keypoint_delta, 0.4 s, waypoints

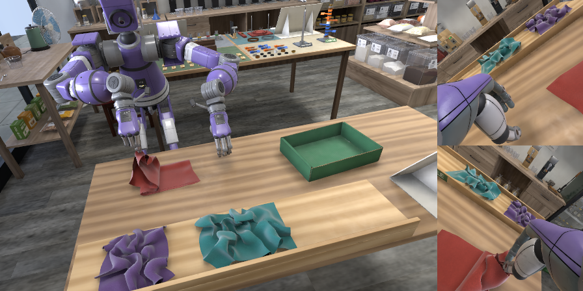R -312 506 746, 0 100 0, 22 0 -97, 0, tips 15 41 123, 16 55 124, 7 45 63, -10 44 55. L -39 577 810, 0 100 -1, -22 1 97, 35, tips 15 -22 124, 21 -72 125, 4 -73 125, -12 -73 122. Base. Camera 658, -4 57 82, 100 7 0

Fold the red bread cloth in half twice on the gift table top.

R502501500500499500500499500t502512496i503486494m500500500r500499500 L502502500498499504500499495t500500500i500501500m500500500r500501500 B498495500
